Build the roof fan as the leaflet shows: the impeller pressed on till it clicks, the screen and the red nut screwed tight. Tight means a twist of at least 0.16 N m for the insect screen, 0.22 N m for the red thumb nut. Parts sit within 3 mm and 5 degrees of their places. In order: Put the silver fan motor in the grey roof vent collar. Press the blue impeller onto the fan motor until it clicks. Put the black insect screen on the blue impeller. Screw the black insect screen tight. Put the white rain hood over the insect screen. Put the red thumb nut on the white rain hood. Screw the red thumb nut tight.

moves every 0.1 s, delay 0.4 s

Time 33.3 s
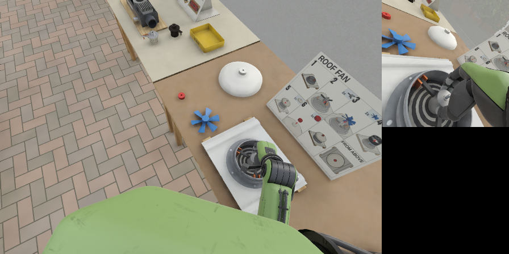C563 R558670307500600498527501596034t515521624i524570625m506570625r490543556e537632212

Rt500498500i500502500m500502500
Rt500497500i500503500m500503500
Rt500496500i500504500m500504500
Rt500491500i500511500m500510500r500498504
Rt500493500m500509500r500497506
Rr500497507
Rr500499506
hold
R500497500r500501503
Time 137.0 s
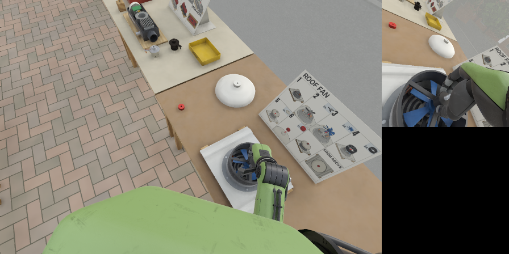C563 R558678308506600497518501598024t515524624i524564625m506564625r490540561e536632213

Rm499491496r500501498
Rt501517495i499491497r500501499
R499501499
Rt501518495r500501499
hold
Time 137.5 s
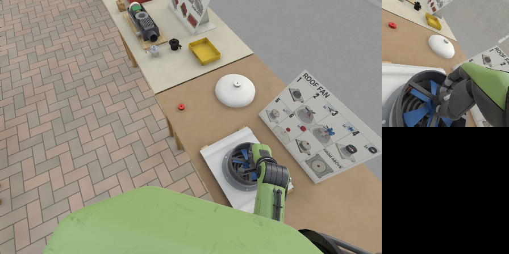C563 R558678308506600497518501598024t515525624i524564625m506564625r490542557e536632213

Rt501519495i498490497m500490496
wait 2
R500500499499501501500
R500500499500502502500
R500500499500502502500
R500500499500502502500
R500500499500503502500
hold
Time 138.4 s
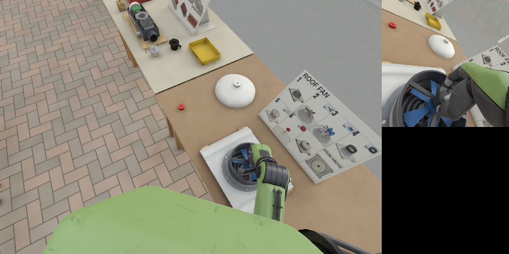C563 R558678308505600497519502598024t515525624i524564625m506564625r490543556e536632213

R500500499500501501500
hold
hold
R500500499500501501500
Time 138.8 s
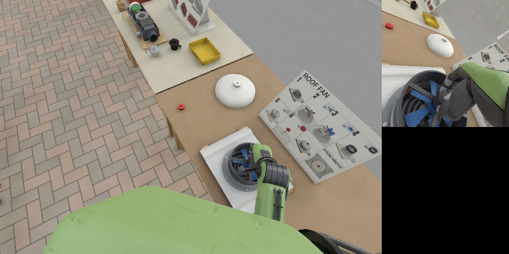C563 R558678308502600497523502597024t515525624i524564625m506564625r490543556e537632213

R500500499501502501500
R500500499501503502500
hold
R500500499500501501500t504519495
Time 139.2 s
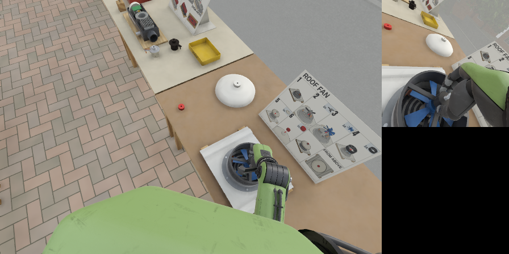C563 R558678308502600497523502597024t514525624i524564625m506564625r490543556e537632212

hold
hold
R500500499500501501500
R500500499500502502500
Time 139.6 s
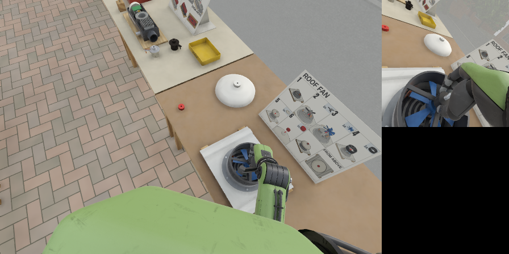C563 R558678308500600498526501596024t514525624i524564625m507564625r490543556e537632212

R500500499500503502500
R500500499500503502500
hold
hold
R500499499500501501500t506518495m499489495
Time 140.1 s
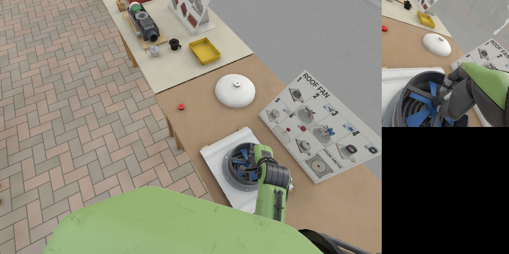C563 R558678308498600499528502596023t514525624i524563625m507564625r490543556e537632212

R500499499501502501500
R500499499501503502500
R500499498
R500499498500502501500
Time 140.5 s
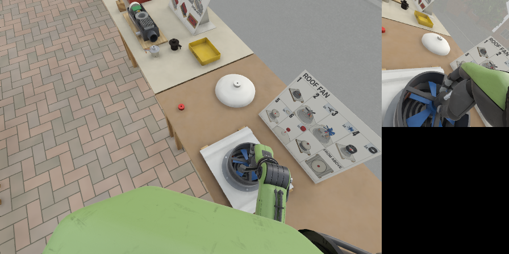C563 R558678308497600499530502595023t514525624i524563625m507564625r490543556e537632212

hold
R500499499
hold
Rt507518495
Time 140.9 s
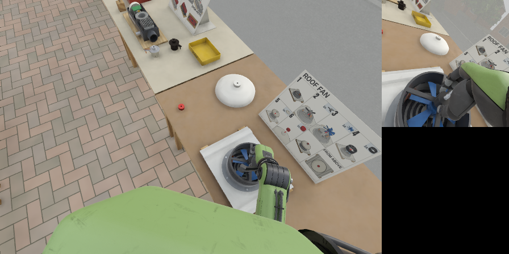C563 R558678308495600500533502594023t513526624i524564625m506564625r490543556e537632211

R501499499500501501500
R501499499501502501500
R501499499501503502500
R501499499501503502500
Rt508518495
hold
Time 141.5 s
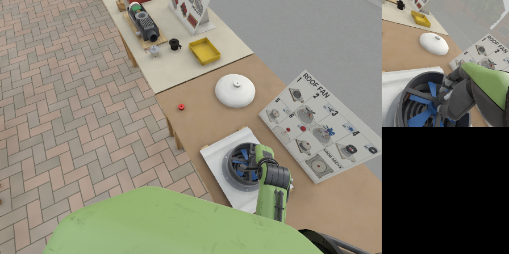C563 R558678308494600500534502594023t514526624i524563625m506564625r490543556e537632211

hold
R501499499500502501500
hold
R501499499501503502500
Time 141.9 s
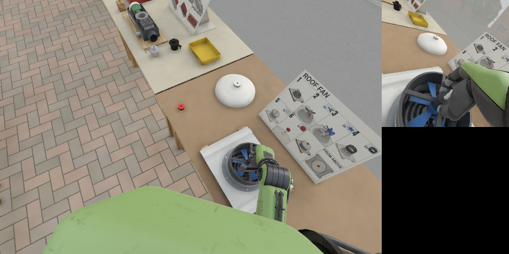C563 R558678308493600501536502593023t514526624i524563625m506564625r490543556e538632211

R501500499501503502500
Rt509518495
hold
hold
R501499499500502501500
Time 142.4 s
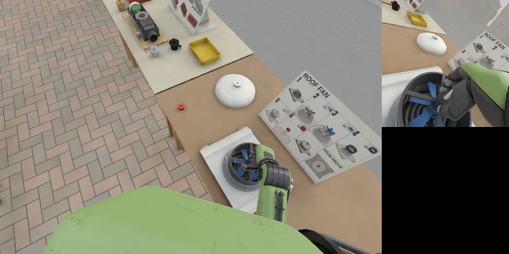C563 R558678308491600502538502592023t514526624i524563625m506564625r490543556e538632211

R501499498501503501500
R501500498501503502500
R501500499501503502500
hold
Rt510518495i497490496
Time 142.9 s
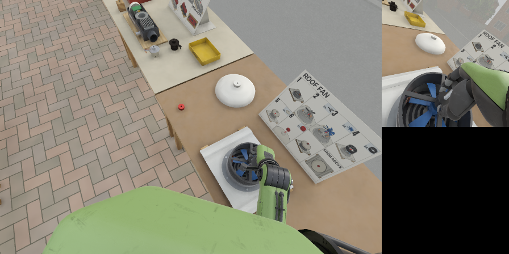C563 R558678308490599502540502591023t514526624i524563625m506564625r490543556e538631211

R501500499
hold
hold
hold
